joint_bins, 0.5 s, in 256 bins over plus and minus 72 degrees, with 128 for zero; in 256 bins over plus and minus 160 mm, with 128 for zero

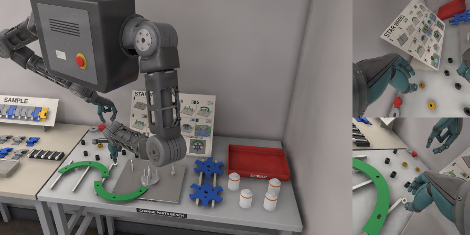R joints -12 19 -74 100 -30 -48 39, 117 92 37, 1 0 -100, 66 75 0, 31, tips 15 23 124, 24 70 125, 7 70 125, -10 41 66. L joints -41 68 -28 134 -19 -39 66, 222 240 141, 1 0 -100, -94 34 -1, 25, tips 15 -27 124, 23 -67 125, 6 -67 125, -10 -40 66. Torso joints 640. Base. Camera -622 -822 860, 70 53 -48, 60 -80 0

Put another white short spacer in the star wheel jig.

128 127 129 124 128 132 129 83 128 128 128 128 128 128 128 128 128 128 128 128 128 128 128 128 128 128 128 67 128 128 128 128 128 128 128 128 128 128 128 128 128 128 128 128
